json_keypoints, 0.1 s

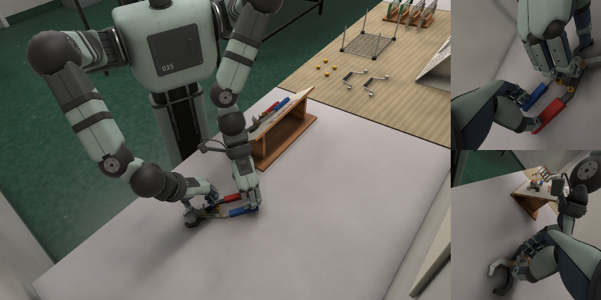R 482 -97 42, 1 0 -100, -22 98 0, 35, tips 12 16 104, 17 63 105, 4 63 105, -11 64 102. L 508 16 26, 0 1 -100, -99 11 0, 38, tips 13 -14 104, 18 -64 105, 3 -64 105, -10 -65 102. Base. Camera 966 -157 675, -69 21 -69, 39 92 -11
{"right": {"points": [481.0, -97.5, 162.1, 487.7, -123.7, 42.0, 475.6, -70.4, 42.2], "thumb": [12.3, 15.7, 104.4], "index": [17.5, 63.1, 104.9], "middle": [3.6, 62.8, 105.2], "ring": [-10.7, 63.7, 102.3]}, "left": {"points": [507.6, 14.8, 146.0, 479.2, 18.9, 26.0, 536.4, 12.6, 26.1], "thumb": [12.9, -14.2, 104.5], "index": [17.9, -64.4, 105.2], "middle": [3.1, -64.4, 105.1], "ring": [-10.4, -65.0, 102.3]}, "base": [0.0, 0.0, 0.000]}

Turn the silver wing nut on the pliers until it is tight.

{"right": {"points": [485.2, -102.7, 161.4, 502.1, -122.3, 41.1, 466.8, -80.6, 41.7], "thumb": [12.2, 15.8, 104.4], "index": [17.5, 63.2, 104.9], "middle": [3.7, 62.8, 105.1], "ring": [-10.7, 64.0, 102.2]}, "left": {"points": [505.6, 14.8, 134.6, 471.4, 20.3, 15.0, 537.3, 12.8, 14.2], "thumb": [14.6, -8.4, 105.2], "index": [18.5, -70.4, 105.9], "middle": [3.1, -64.3, 105.1], "ring": [-10.4, -65.1, 102.3]}}
